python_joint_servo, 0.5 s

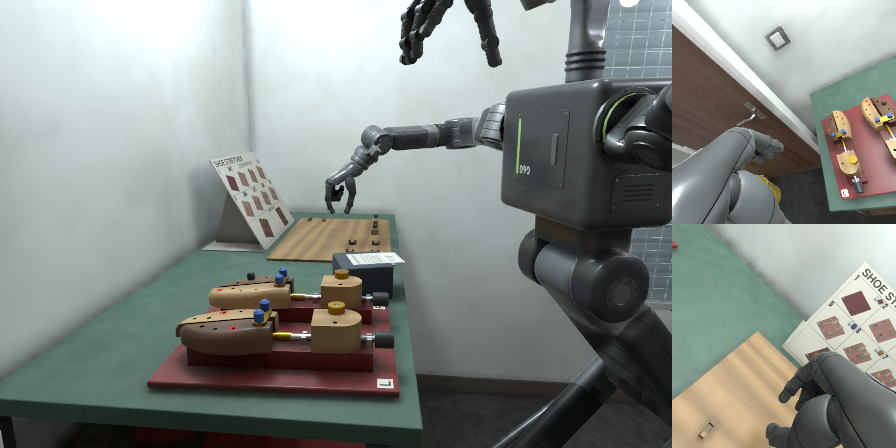R joints 111 100 -114 120 66 -55 33, 382 -456 127, 1 1 -100, 99 -10 0, 13, tips 15 27 125, 15 67 125, 7 44 74, -10 40 66, -21 39 60. L joints 135 56 -80 117 98 -104 67, 356 223 446, 0 0 -100, -100 -10 0, 96, tips 15 12 123, 21 -106 124, 4 -106 125, -13 -107 122, -28 -104 102. Torso joints 298. Base. Camera 589 769 361, -15 -96 -22, -99 16 0
right.servo_j([1.936, 1.745, -1.982, 2.094, 1.144, -0.951, 0.581])
right.gripper.move(0.013)
right.move_thumb(0.015, 0.027, 0.125)
right.move_index(0.015, 0.067, 0.125)
right.move_middle(0.007, 0.044, 0.074)
right.move_ring(-0.010, 0.040, 0.066)
right.move_little(-0.021, 0.039, 0.060)
left.servo_j([2.354, 0.970, -1.402, 2.036, 1.714, -1.822, 1.165])
left.gripper.move(0.096)
left.move_thumb(0.015, 0.012, 0.123)
left.move_index(0.021, -0.106, 0.124)
left.move_middle(0.004, -0.106, 0.125)
left.move_ring(-0.013, -0.107, 0.122)
left.move_little(-0.028, -0.104, 0.102)
torso.move(0.298)
base.move(0.000, 0.000, 0.000)

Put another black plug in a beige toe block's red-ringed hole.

right.servo_j([1.960, 1.997, -1.915, 1.884, 1.445, -0.954, -0.025])
right.move_index(0.014, 0.067, 0.126)
right.move_middle(0.006, 0.044, 0.074)
right.move_ring(-0.010, 0.041, 0.066)
left.servo_j([2.351, 0.971, -1.404, 2.041, 1.712, -1.819, 1.166])
torso.move(0.300)
